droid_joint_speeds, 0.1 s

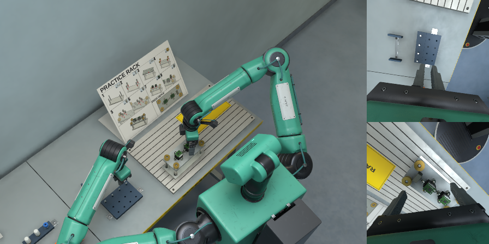R joints 125 22 -110 118 -63 71 24, 434 -30 130, 0 0 -100, -88 48 0, 104. L joints 105 68 -80 126 -71 105 -19, 423 317 181, 0 0 -100, -98 -18 0, 16. Torso joints 542. Base. Camera -269 593 1616, 44 -36 -82, -59 -81 4

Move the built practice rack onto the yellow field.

[-0.22, -0.12, 0.26, -0.08, -0.13, 0.19, -1.27, 0.06, 0.00, 0.01, 0.00, 0.00, 0.00, 0.00, -0.01, 0.86, 0.000, 0.000, 0.000, 0.00]
